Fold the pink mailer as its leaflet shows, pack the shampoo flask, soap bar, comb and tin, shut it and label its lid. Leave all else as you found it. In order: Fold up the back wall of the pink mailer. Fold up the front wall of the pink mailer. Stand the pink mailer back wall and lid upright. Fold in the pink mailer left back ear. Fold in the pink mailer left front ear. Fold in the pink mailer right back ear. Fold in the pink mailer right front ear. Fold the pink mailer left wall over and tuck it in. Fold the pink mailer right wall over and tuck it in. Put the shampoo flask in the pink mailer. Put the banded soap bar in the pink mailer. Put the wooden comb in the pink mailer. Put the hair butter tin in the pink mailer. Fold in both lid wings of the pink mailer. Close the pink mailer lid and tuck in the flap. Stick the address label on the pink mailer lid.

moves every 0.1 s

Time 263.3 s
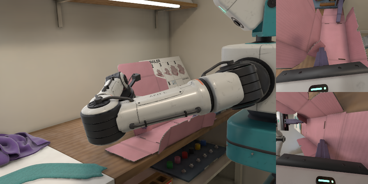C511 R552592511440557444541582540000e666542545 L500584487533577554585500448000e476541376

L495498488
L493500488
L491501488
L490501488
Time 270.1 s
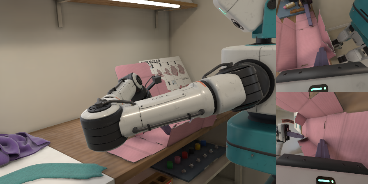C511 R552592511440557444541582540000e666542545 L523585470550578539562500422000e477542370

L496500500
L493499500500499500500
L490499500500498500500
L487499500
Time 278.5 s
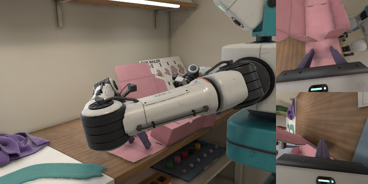C511 R531588549443567453547574549000e638546551 L495592464536585538573500431072e478539364

hold
R499501500
R501501498
R504500496
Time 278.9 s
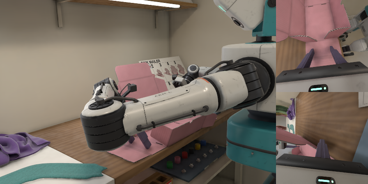C511 R531588549443567453547574549000e638546551 L495592464536585538573500431072e478539364

R506500494500501501500e513496501
R508500492501502501500
R508499491501502501500
R508499490501501501500
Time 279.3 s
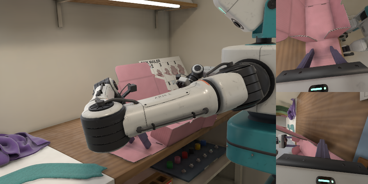C511 R535587545441567455547574549000e645544551 L495592464536585538573500431072e478540364

R508500490501501500500
R509500491501502500500
R508500490501502501500
R508500490502502502500
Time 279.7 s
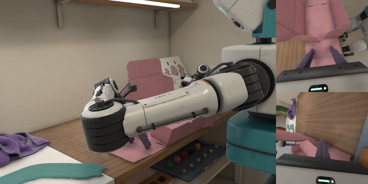C511 R539587541439567458547573549000e652543550 L495592464536585538573500431072e478540364

R507500491503504502500
R507500491503504502500
R506500490503504502500
R505500490503504501500
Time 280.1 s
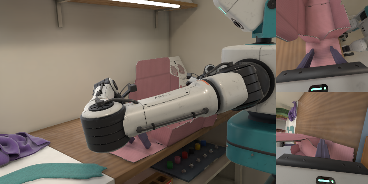C511 R542586536434567466548572550000e660541548 L495592464536585538572500431071e478540364

R505500488503503501500 L500511500499500501500
R503500487502502501500
R501500487502501501500
R499500487502501500500
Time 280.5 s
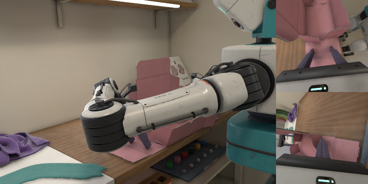C511 R544586531431567472548571551000e664539546 L495592464536585538572500431071e478540364

R497499487501501500500
R495498487501501501500
R493498487
R491498488500501500500
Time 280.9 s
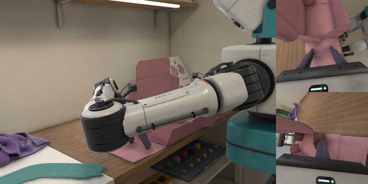C511 R542585525430567474549570551000e663539547 L495592464536585538572500431071e478540364

R490499490
R489499491501500500500
R487498493
R486498494
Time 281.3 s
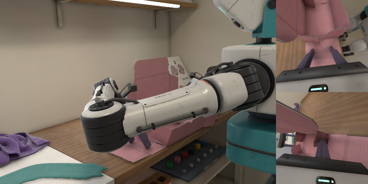C511 R538584521430567476549570552000e658541548 L495592464536585538572500431071e478540364

R485499496
R485500497
R485501499
R485501500e486501503
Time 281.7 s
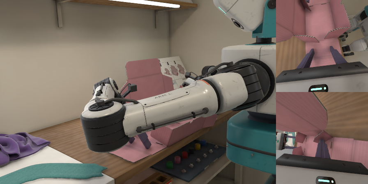C511 R531584520430567475549570552000e651543550 L495592464536585538572500431071e478540364

R487502500
R491502501
R495502501
hold
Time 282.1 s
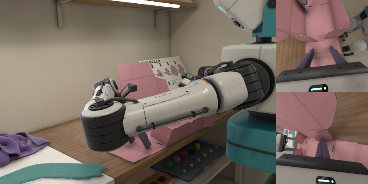C511 R528584520430567475549570552000e648544551 L495592464536585538572500431071e478539364

hold
hold
R504501501499500500500
R510500501498499499500
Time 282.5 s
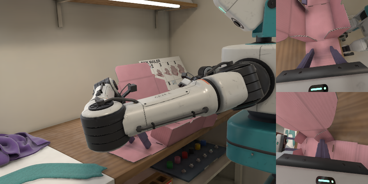C511 R528584520430567475549570551000e649543551 L495592464536585538572500431071e478539364

R517500503497498499500
R521500504497496498500
R524501506496495498500
R525501508495495498500
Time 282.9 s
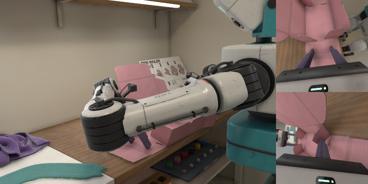C511 R538584521433567468548572551000e657541549 L495592464536585538572500431071e478539364

R526500510495495497500
R527498510495494497500
R528498509496494497500
R529499508496495497500
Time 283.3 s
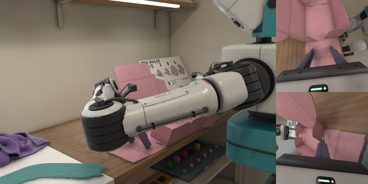C511 R550583526438567458546574549000e666538546 L495592464536585538572500431071e478539364

R530499504497496497500
R531500500497496497500
R532500497497497498500
R531501496498497498500
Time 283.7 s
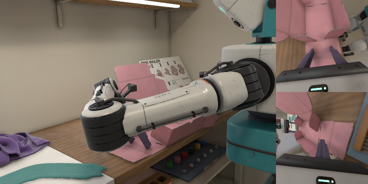C511 R565582526443567452546574548000e675533541 L495592464536585538572500431071e478539364

R529501493499497498500
R528501490498497497500
R527501487499497497500
R526502483500498497500
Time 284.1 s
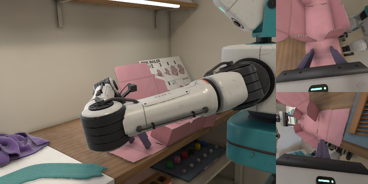C511 R578582521447568449547574549000e684526535 L495592464536585538572500431071e478539364

R524502480
R521503479500499498500
R514504479500498497500
R506504479e506498494
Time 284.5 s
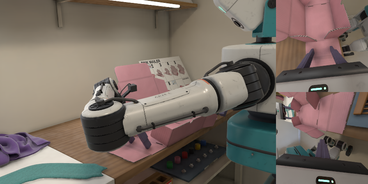C511 R587584512450570449548572550000e690519528 L495592464536585538572500431071e478539364

R499505480500499499500
R493505482501500499500
R488505484501500498500
R485504486
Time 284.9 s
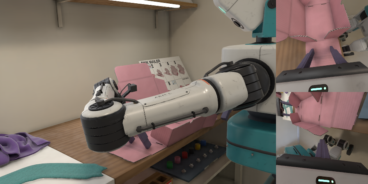C511 R585585503452571449549570551000e689521530 L495592464536585538572500431071e478539364

R487503490
R490502495501500500500
R494501498
R497501499
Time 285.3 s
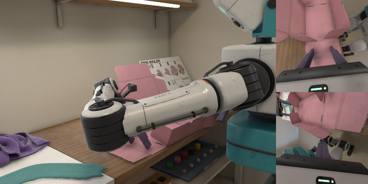C511 R580586500452572450549569552000e686524533 L495592464536585538572500431071e478539364

hold
hold
R497501503
R495501505
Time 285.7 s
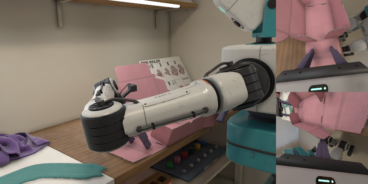C511 R580587501452572450549570552000e685525533 L495592464536585538572500431071e478539364

R492502507
R490502509
R489502511
R489502511
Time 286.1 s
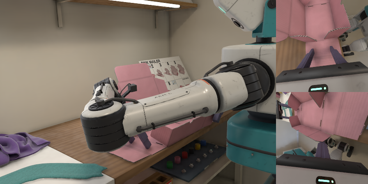C511 R576587505452572450549570552000e682528536 L495592464536585538572500431071e478539364

R489502510
R489502510
R489501511
R490499510
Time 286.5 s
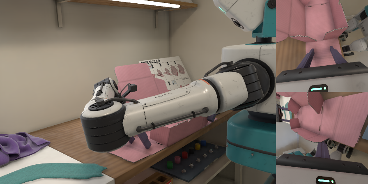C511 R572588509452572450549570552000e678531539 L495592464536585538572500431071e478539364

R490497510
R490497510500500499500
R489498510499500499500
R487500509
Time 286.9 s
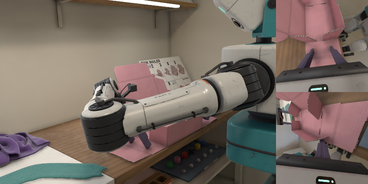C511 R567586513453572449550570552000e674535542 L495592464536585538573500431071e478539364

R487500508500499499500
R487499506499498499500
R486499505499499499500
R485499503499499498500
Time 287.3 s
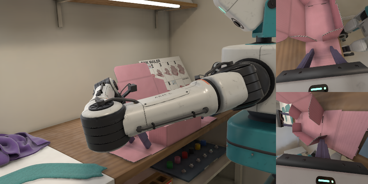C511 R562586515456572447550569552000e667539545 L495592464536585538573500431071e478539364

R486499500499498498500
R487499497499498499500
R487498496499499499500
R487498495499499498500
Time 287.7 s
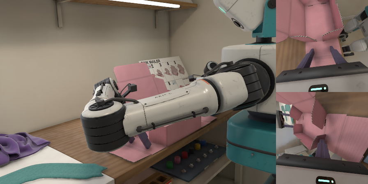C511 R557585514459572444550569552000e659542548 L495592464536585538573500431071e478539364

R488498493499499498500e484501505
R489498491499499499500
R490498490499499499500
R491499489499499499500
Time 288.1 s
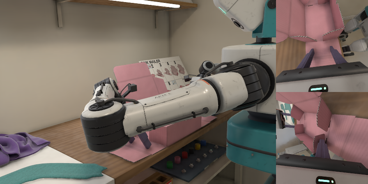C511 R552584510462572442551569552000e653543550 L495592464536585538573500431071e478540364

R492500488499499499500
R493500487
R495500487499499499500
R496501487
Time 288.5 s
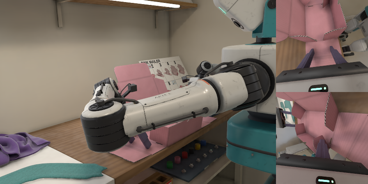C511 R550584504464572441551568553000e648544551 L495592464536585538573500431071e478540364

R497502487
R499502486
R499502489
R500502493
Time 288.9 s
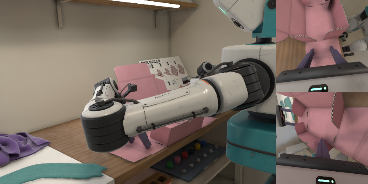C511 R550584499464572441551568553000e647545551 L495592464536585538573500431071e478540364

R499502496
hold
hold
hold
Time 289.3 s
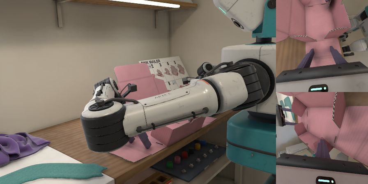C511 R550584498464572441551569552000e647545551 L495592464536585538573500431071e478540364

R500499506501500500500
R500498512502501499500
R499496518504502499500
R499494523507503499500
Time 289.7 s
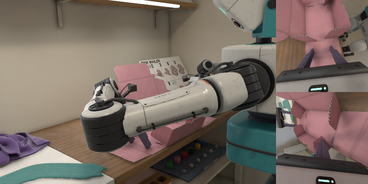C511 R550583504463575445552566555000e648544551 L495592464536585538573500431071e478540364

R500491525509504498500
R499489524511504496500
R495487521512503494500
R492485517513502492500
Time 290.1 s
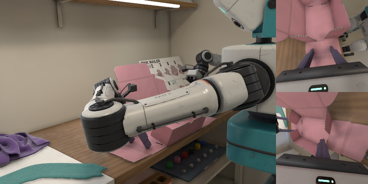C511 R549577514466586461559552562000e645539552 L495592464536585538573500431071e478540364

R492487513511501492500
R494491509508501494500
R497496505
R498499501502500499500
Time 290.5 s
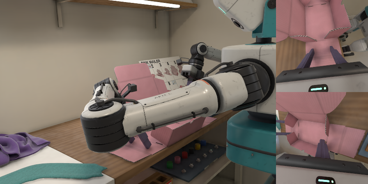C511 R547574517472591470563541566000e636535554 L495592464536585538573500431071e478540364

R499501500
R499501500
hold
R497500499501500499500 L499507499
